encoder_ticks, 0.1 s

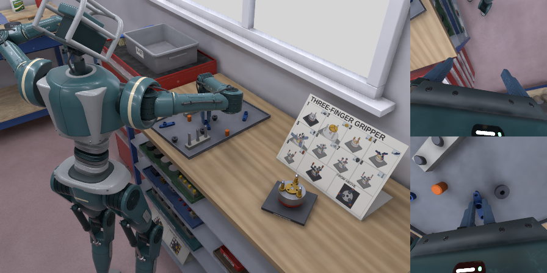R joints 77 55 -92 97 -99 78 4, 467 -284 32, 0 1 -100, 63 -78 -1, 17. L joints 118 64 -90 125 -66 103 -92, 331 248 287, 0 0 -100, -42 91 0, 110. Torso joints 473. Base. Camera -896 -809 1023, 75 29 -60, 36 -93 -1
2926,2672,997,3151,925,2936,2097,17,3385,2782,1026,3471,1301,3222,1006,110,473,0,0,2048

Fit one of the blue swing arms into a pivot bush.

2928,2673,998,3152,926,2937,2097,0,3385,2782,1026,3471,1301,3222,1006,110,473,0,0,2048
